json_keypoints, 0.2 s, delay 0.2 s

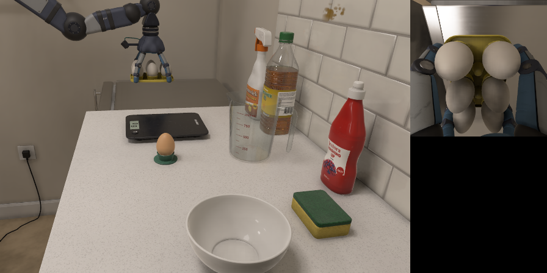R 515 64 969, 0 0 -100, 71 71 0, 150, tips 0 -85 146, 83 0 147, 1 82 147, -84 -1 147. Base. Camera 430 -1210 1281, 21 89 -41, 98 -22 4
{"arm": {"points": [515.2, 64.3, 1089.3, 455.4, 4.3, 969.1, 575.6, 124.6, 969.5], "thumb": [0.0, -85.1, 145.8], "index": [83.1, -0.3, 147.4], "middle": [1.2, 82.5, 147.5], "ring": [-84.2, -1.2, 147.0]}, "base": [0.0, 0.0, 0.000]}

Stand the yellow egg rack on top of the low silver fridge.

{"arm": {"points": [510.0, 64.8, 1028.1, 454.8, 9.6, 908.0, 565.4, 120.3, 908.3], "thumb": [0.0, -77.1, 148.8], "index": [69.1, -1.3, 151.4], "middle": [-4.8, 66.5, 151.5], "ring": [-66.5, 3.9, 151.5]}, "base": [0.0, 0.1, 0.000]}
